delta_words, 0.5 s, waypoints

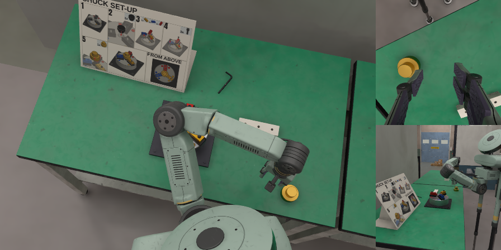R 298 1291 290, -1 100 0, -80 -1 60, 54. Base. Camera 2256, 1 94 34, 100 -1 0

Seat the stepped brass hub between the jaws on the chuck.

R right 76 down 31 near 36 tipaway 0 open 3 B500500500
